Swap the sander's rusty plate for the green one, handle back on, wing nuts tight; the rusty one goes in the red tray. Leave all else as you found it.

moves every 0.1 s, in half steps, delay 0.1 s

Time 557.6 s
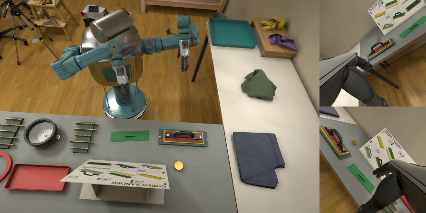C558 R464694394500600500522500402096t515488623i521606624m504606625e391668403 L544691445500600501478500598096t515512623i521394624m504394625e567697509

hold
Lm500502500
Li498500500m500519499
Li496500500m500544485
Li495500500m501555462
Lm502541456
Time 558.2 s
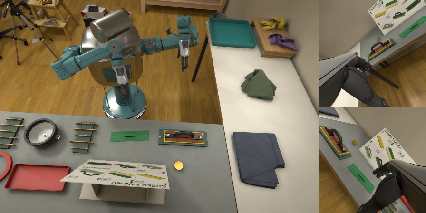C558 R464694394500600500522500402096t515488623i521606624m504606625e391668403 L544691445500600501478500598076t515512623i517395624m505447599e567697509

Li498500500m502518469
Lm501504487
Lm500501494
Lm500500495
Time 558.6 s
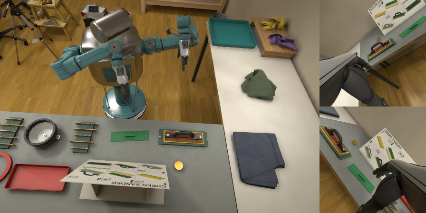C558 R464694394500600500522500402096t515488623i521606624m504606625e391668403 L544691445501600501478500598071t515512623i516395624m506457577e567697509

Rm500498500
Ri498500500m500481499
Ri496500500m500456485
Ri495500500m501445462
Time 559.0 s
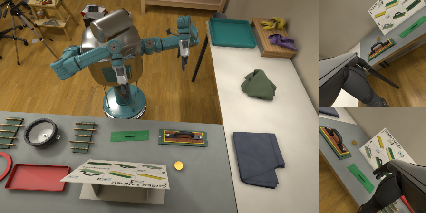C558 R464694394500600500522500402092t515488623i519605624m504584623e391668403 L544691445500600501478500598072t515512623i516394624m506456574e567697509

Rm502459456
Ri498500500m502482469
Rm501496487
Rm500499494
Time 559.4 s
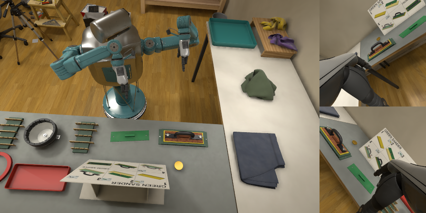C558 R464694394500600500522500402071t515488623i516605624m506543579e391668403 L544691445500600501478500598072t515512623i516394624m506456574e567697509

Rm500500495
R500496500 L500498500e500496502
R500490502 L500490502e497488508
R500480504e495476510 L500480504e495472518
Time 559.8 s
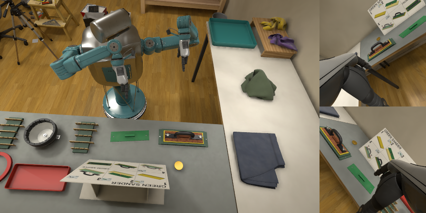C558 R464692395499600500522500402072t515488623i516605624m506543574e391667403 L544690445500600500479500598072t515512623i516394624m506456574e567695510

R500470504e495466514 L500470504e492458526
R500462502498500500500e493458518 L498462502498500500500e490444531
R500456502e495454518 L498454500e488432537
R498448502e495450520 L500448500e485422539
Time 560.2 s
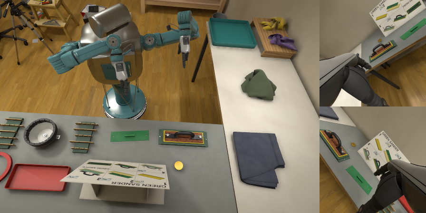C558 R464684395499600499522499402072t515488623i516605624m506543574e390658407 L544682445501600500479500598072t515512623i516394624m506456574e565684517

R500444500e497448522 L500444502e486420533
R500450500e497448520 L500448500e488430525
R500452500e497452518 L500452498e491436519
R500454500e495454518 L500454500e493442516
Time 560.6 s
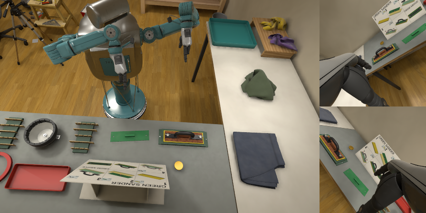C558 R463673395499600499522499402072t515488623i516605624m506543574e389647412 L544671445501600500479500598072t515512623i516394624m506456574e562667523

R500460500e497456516 L500458500e495448514
R500460500e497458514 L500458500e495446514
R500456498e497456514 L500456500e493442514
R500454500e497454516 L498454500e493442514
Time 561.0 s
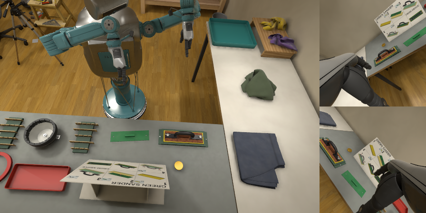C558 R463664395499600499522499402072t515488623i516605624m506543574e389637415 L544661446501600500479500598072t515512623i516394624m506456574e560655526

R500458500e497456514 L500458500e493446512
R500458500e499458514 L500458498e493446512
R500460500e499460512 L500460498e495448510
R500458500e499458512 L500458500e495448510
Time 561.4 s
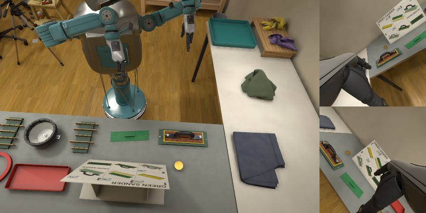C558 R463655395499600499522499402072t515488623i516605624m506543574e388628418 L544652445501600500479500598072t515512623i516394624m506456574e559643529

R500460498e497456512 L500460500e495450510
R500460498e499458512 L500460500e495448508
R500460498e499458512 L500460498e495448508
R500460500e499458512 L500460498e495448508
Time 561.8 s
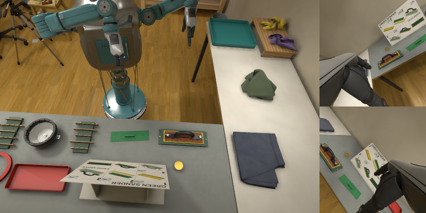C558 R463646395499600499522499402072t515488623i516605624m506543574e388619420 L544643445501600500479500598072t515512623i516394624m506456574e558632531

R500458500e499458512 L500458500e496448506
R500458500e499458510 L500456500e496448506
R500460498e499458510 L500458500500500500500e496450506
R500460498e501458510 L500460498e496452504
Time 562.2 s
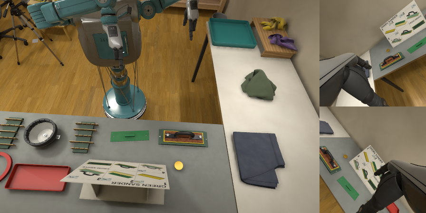C558 R463636395499600499522499402072t515488623i516605624m506543574e388610423 L544633445501600500479500598072t515512623i516394624m506456574e557620532

R500462500e501460508 L500464498e498454504
R502464500e499460508 L502464498e498454504
R502468498502500500500e500462506 L502468500e500458504
R500476498e498468504 L500474500500500500500e502466502
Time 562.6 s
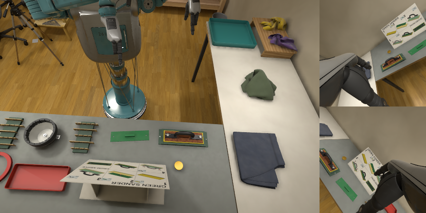C558 R464629395499600500522500402072t515488623i516605624m506543574e388601424 L544627445501600500479500598072t515512623i516394624m506456574e556611533

R500484498e498480502 L500484498
Re498492502
hold
hold
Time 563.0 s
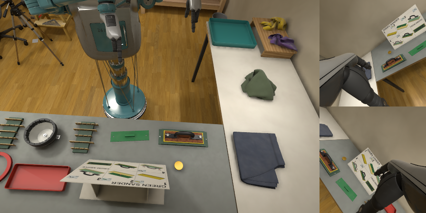C558 R464627394499600500522500402072t515488623i516605624m506543574e388598425 L544625444500600500479500598072t515512623i516394624m506456574e556608533

hold
hold
hold
R500500500 B502503499
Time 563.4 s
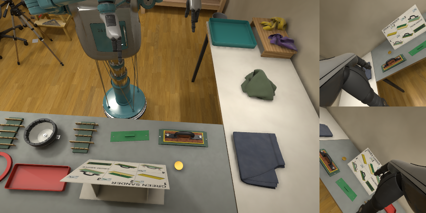C558 R464627394499600500522500402072t515488623i516605624m506543574e388598425 L544625445501600500479500598072t515512623i516394624m506456574e556608533

B505510497
B509518494
B513526491
B516532489
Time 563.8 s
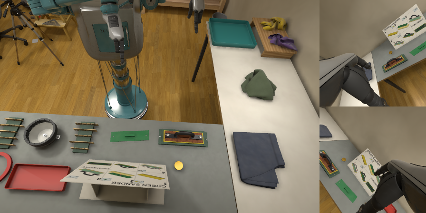C558 R469627392500600500520500402072t515488623i516605624m506543574e394598423 L550625441501600500480500598072t515512623i516394624m506456574e565608529

B520538487
B523544485
B525549483
B527553482
